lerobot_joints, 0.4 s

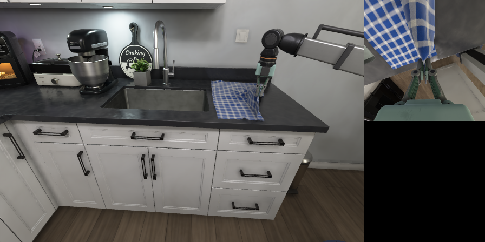R joints -56 100 106 106 -2 -100 76, 431 543 1040, 3 -1 -100, -35 -94 0, 2. Torso joints 656. Base. Camera -342 863 1314, 87 5 -50, 6 -100 1
{"j1.pos": -55.6, "j2.pos": 100.4, "j3.pos": 106.0, "j4.pos": 106.1, "j5.pos": -1.8, "j6.pos": -99.8, "j7.pos": 75.9, "grip.pos": 3, "t1.pos": 656.3, "forward.pos": 0.0, "left.pos": 0.0, "turn_left.pos": 0.0}

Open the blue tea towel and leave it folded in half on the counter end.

{"j1.pos": -52.9, "j2.pos": 102.2, "j3.pos": 66.3, "j4.pos": 66.3, "j5.pos": -1.6, "j6.pos": -101.2, "j7.pos": 63.0, "grip.pos": 4, "t1.pos": 656.3, "forward.pos": 0.0, "left.pos": 0.1, "turn_left.pos": 0.0}
